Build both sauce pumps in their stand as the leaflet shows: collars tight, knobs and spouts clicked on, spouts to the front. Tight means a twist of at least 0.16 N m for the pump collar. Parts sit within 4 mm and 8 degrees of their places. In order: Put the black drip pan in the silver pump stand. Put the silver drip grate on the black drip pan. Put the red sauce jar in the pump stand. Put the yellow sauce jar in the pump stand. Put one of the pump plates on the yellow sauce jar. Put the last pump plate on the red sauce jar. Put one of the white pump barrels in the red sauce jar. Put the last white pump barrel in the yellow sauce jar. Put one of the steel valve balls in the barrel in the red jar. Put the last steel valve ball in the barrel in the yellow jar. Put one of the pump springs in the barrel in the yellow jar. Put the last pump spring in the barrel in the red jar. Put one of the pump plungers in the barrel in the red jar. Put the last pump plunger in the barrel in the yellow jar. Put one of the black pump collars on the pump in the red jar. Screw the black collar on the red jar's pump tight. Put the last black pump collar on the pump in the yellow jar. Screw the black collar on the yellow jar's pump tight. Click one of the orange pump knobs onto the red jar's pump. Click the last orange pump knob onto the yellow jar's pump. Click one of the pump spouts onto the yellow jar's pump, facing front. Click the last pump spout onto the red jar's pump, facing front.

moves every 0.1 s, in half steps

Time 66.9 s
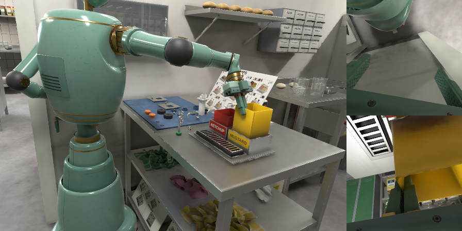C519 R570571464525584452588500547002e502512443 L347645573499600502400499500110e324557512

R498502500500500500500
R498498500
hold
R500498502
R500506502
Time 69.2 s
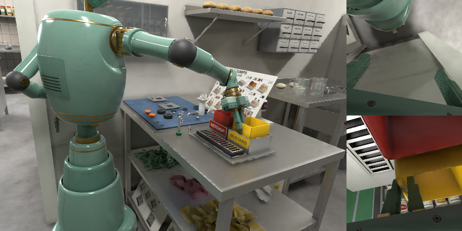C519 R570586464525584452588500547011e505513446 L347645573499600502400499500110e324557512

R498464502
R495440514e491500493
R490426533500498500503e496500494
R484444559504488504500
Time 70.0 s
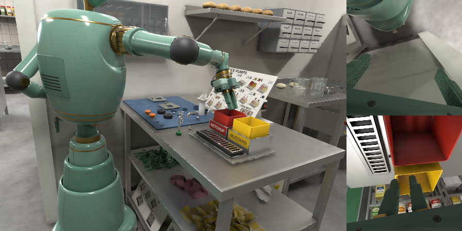C519 R564571484530587460580500560018e507511448 L347645573499600502400499500110e324557512

R459504611509474507505e534500536
R461504611507474508500e539498545
R464502613507474508500
R460502613507474510500
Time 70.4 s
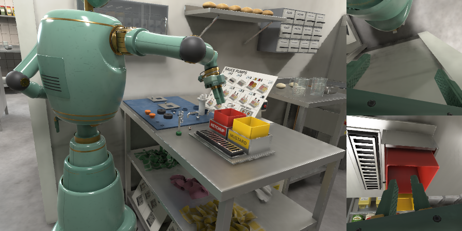C519 R555572509532590472565501576023e515511457 L347645573498600502400498500110e324557512

R455504611507474510505
R453506609507472510500
R451508606507472510500
R449508604507474510500
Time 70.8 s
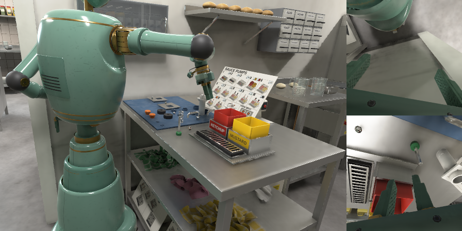C519 R545573532531593482549501587028e523509471 L347645573499600502400499500110e324557512

R449508604507474510504
R449510604505474510500e528488586
R449512604505472510503e522488589
R449510606505472510500
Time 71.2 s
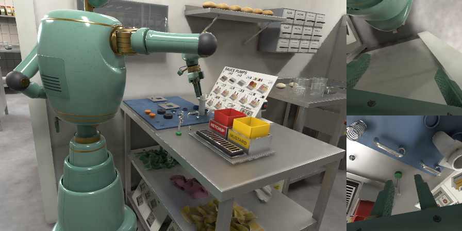C519 R536575551528596489533501594035e529507490 L347645573498600502400498500110e324557512

R447512606505474510500
R447514604503474510500
R447516602503474510505
R445518600503474510500
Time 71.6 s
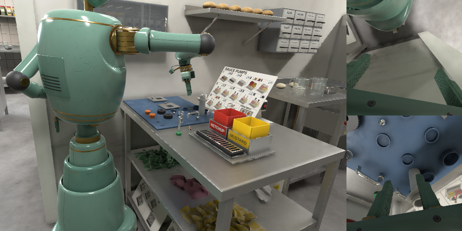C519 R523579576521598496512502599040e530507510 L347645573499600502400499500110e324557512

R443518598503474510500
R442518596503472510500
R442520596503472510505
R440522596501474510500
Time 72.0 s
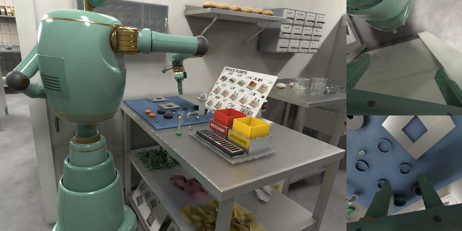C519 R511583596515599500493501600045e526511530 L347645573498600502400498500110e324557512

R438522596501474510500
R438524594501474510500
R438528590501474508505
R438526592499474508500
